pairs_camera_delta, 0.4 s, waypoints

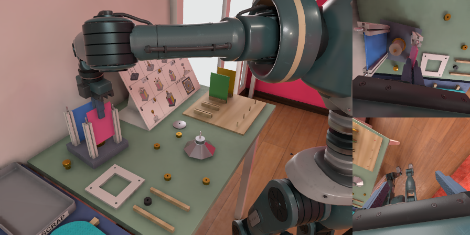R 580 -313 885, 0 83 55, 99 -8 12, 110. L -235 -11 838, 1 83 56, 77 35 -53, 2. Base. Camera 614, 0 -83 -55

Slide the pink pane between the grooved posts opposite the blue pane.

L: position x=+0 y=+10 z=+6 grip=-2 | base forward=+0 left=+0 turn_left=+0.0
